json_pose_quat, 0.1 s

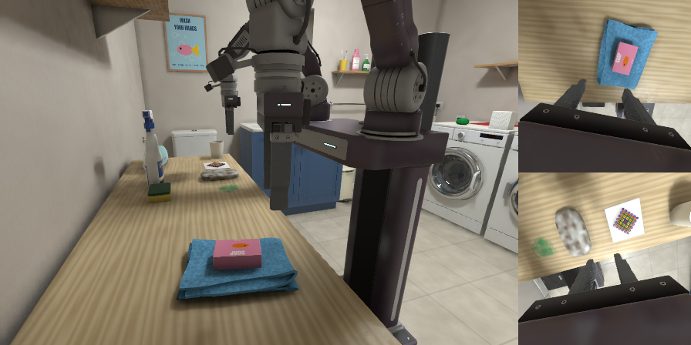R 342 -365 173, 0 0 -100, -6 -100 0, 40. L 411 338 176, 1 0 -100, -22 -98 -1, 74. Camera 543 678 317, -29 -91 -30, -95 30 0
{"right": {"position": [0.342, -0.365, 0.173], "rotation": [0.000, -1.000, 0.030, -0.001], "gripper": 0.040}, "left": {"position": [0.411, 0.338, 0.176], "rotation": [0.002, -0.994, 0.108, -0.004], "gripper": 0.074}}

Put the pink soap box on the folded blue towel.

{"right": {"position": [0.342, -0.365, 0.172]}, "left": {"position": [0.404, 0.345, 0.181], "rotation": [0.003, -0.994, 0.108, 0.000]}}
